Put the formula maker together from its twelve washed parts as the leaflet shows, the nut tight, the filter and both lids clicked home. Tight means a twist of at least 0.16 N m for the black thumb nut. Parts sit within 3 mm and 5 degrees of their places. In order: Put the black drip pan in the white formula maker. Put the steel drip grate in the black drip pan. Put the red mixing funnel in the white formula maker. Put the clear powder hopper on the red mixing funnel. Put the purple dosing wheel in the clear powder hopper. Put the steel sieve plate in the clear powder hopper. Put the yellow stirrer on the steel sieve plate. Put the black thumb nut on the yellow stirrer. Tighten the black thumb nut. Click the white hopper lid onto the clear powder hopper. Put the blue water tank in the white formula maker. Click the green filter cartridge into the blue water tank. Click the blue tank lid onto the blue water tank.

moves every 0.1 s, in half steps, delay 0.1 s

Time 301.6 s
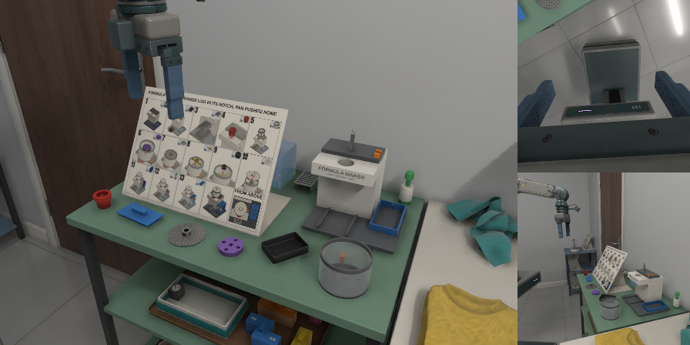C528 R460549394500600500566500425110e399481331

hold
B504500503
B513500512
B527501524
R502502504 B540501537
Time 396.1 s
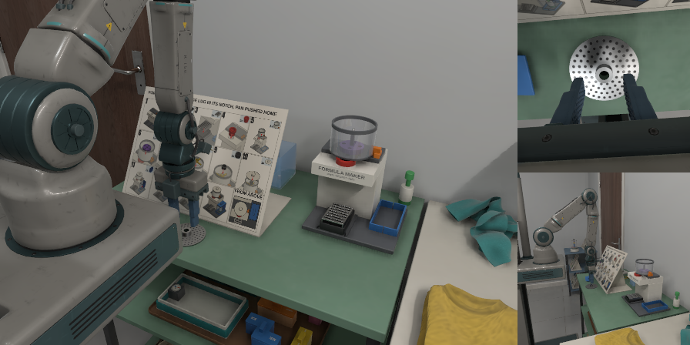C528 R456635443500600500589500455038e457489444

R502512499500502500496
R504520500
R503526501
R502526499
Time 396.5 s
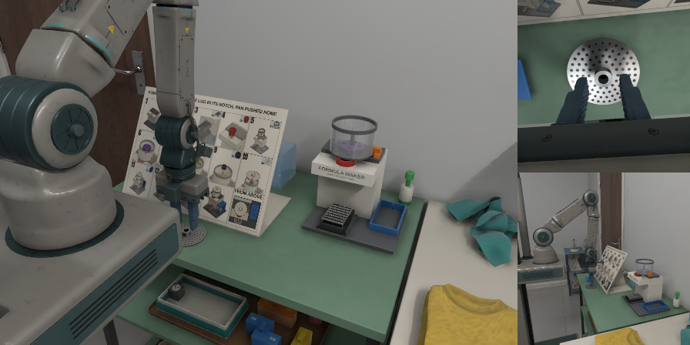C528 R457639443500600500589500454034e458493447

R500522500
R500516500
R501512502
R500508500
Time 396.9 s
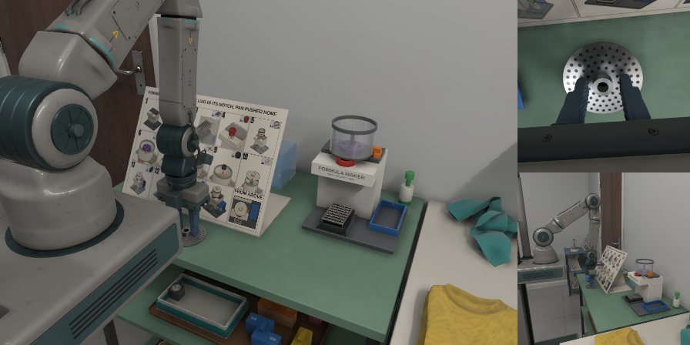C528 R457643443500600500589500454034e459496449

hold
hold
R500498500500500500495
hold
hold
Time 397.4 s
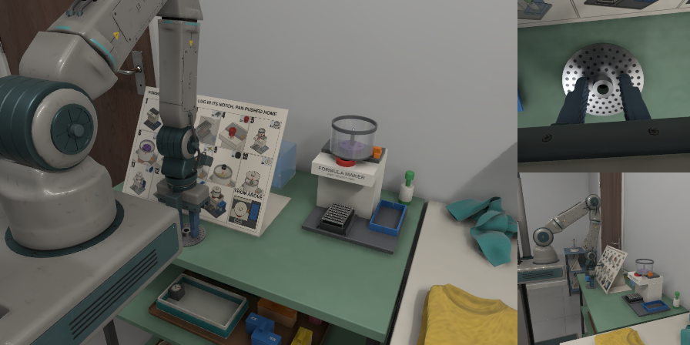C528 R457643443500600500589500454034e460497449

R502500499500500500495
hold
R500500500500500500495
hold
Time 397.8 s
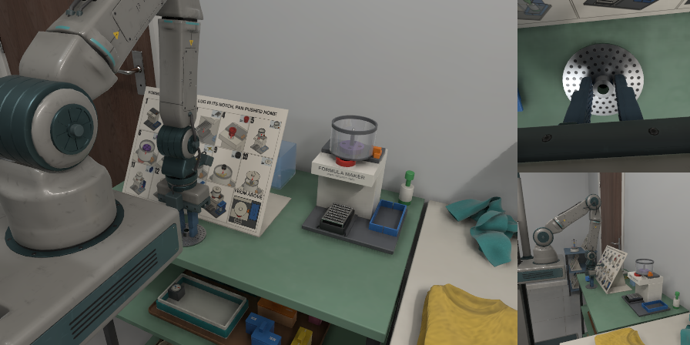C528 R457643443500600500589500454021e460497449

R500500500500500500495
hold
hold
hold
hold
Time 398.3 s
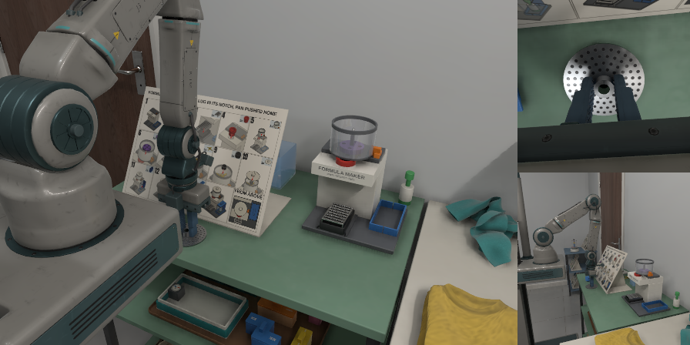C528 R457643443500600500589500454021e460497449

R502480499
R505456497
R513428496
R521412492
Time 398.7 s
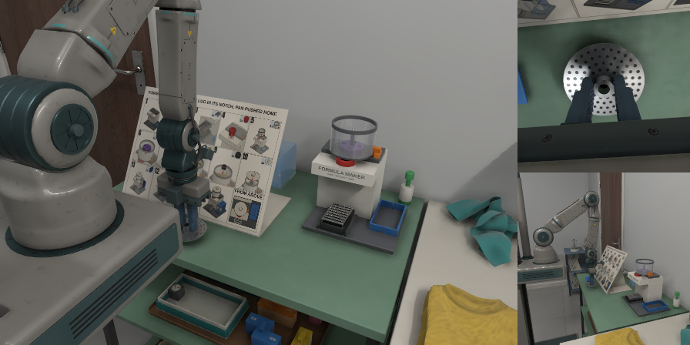C528 R458635443500600500589500454021e458489443

R537408488
R551416486
R566426485
R575432485
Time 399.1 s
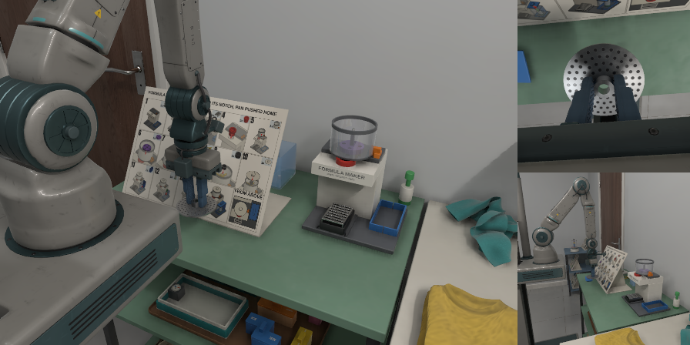C528 R466619440500600500589500455021e458476429

R580438485
R584444485
R585446486
R583444487
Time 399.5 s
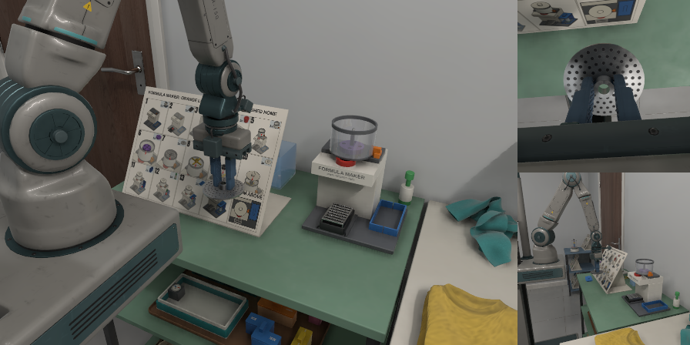C528 R484606437500600500589500454021e462466409

R579440492
R577438497
R580436503
R581436504
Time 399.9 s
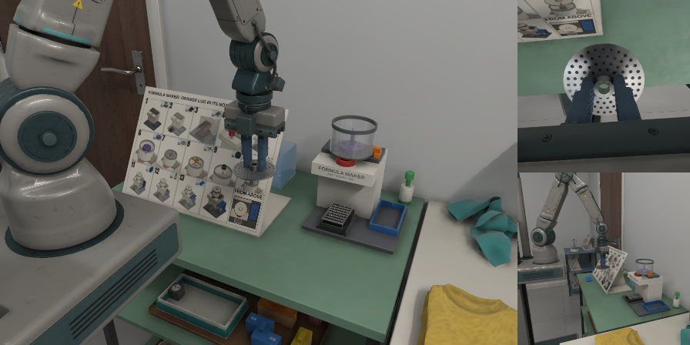C528 R498595436500600500589500455021e462464402

R581438509
R579440514
R581444518
R582446521
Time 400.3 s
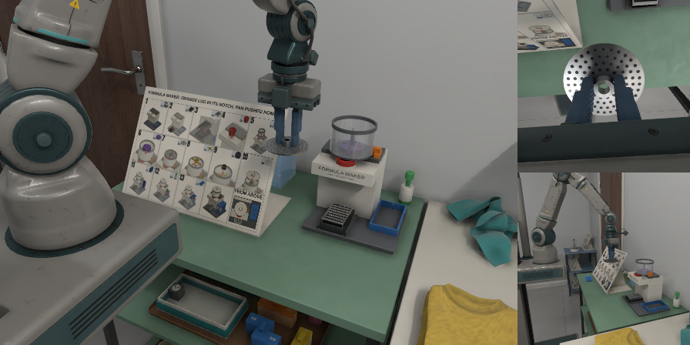C528 R517580438500600500589500455021e465464398

R586456529
R589470538
R586486551
R582496562
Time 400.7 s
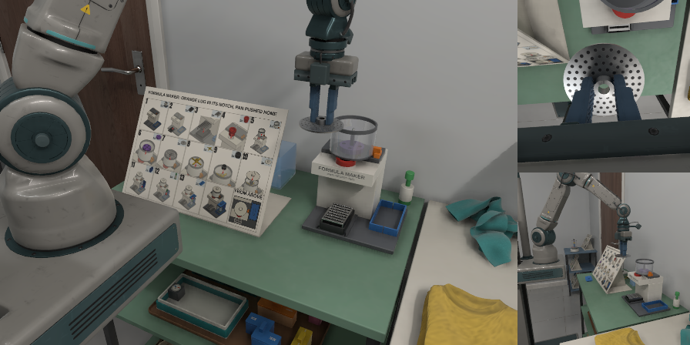C528 R535574446499600500589501454021e473470402

R575500570
R569502571
R555512560
R540522545
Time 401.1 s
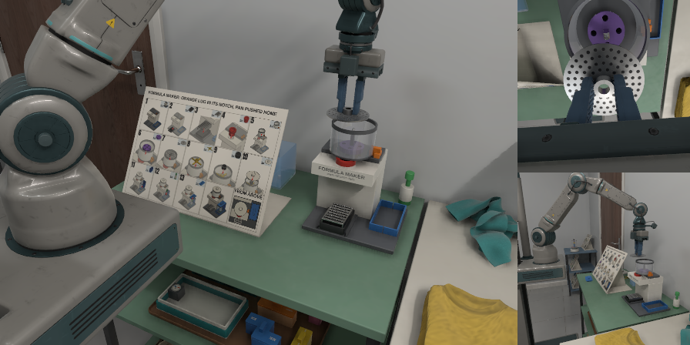C528 R549574459499600500589500454021e484481411

R524530530
R514528520
R505518511
hold
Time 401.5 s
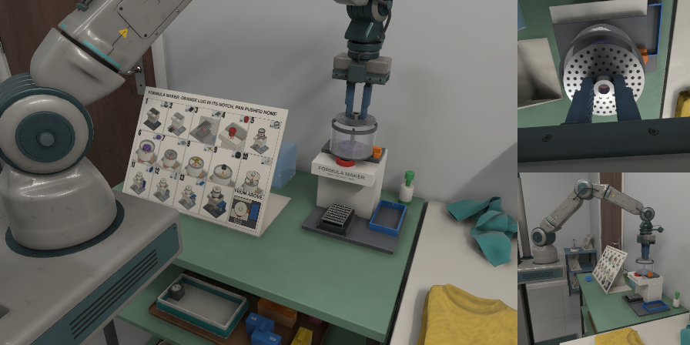C528 R553580464500600500589500454021e488487415

hold
hold
R500500500
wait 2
R500502500
R501502502
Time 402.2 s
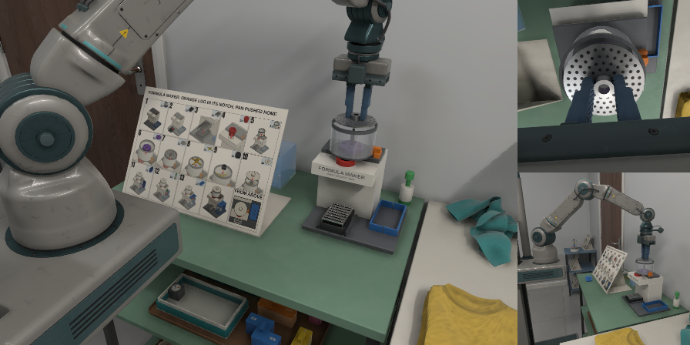C528 R552580464500600500589500454021e488487415

R499504503
R499504503
R498504501
R500506500
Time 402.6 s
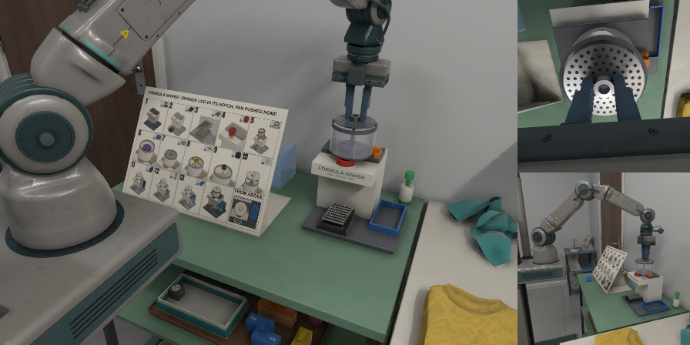C528 R552581464500600500589500454021e488487415

R500506500
R500508500
R500506500
R500506500
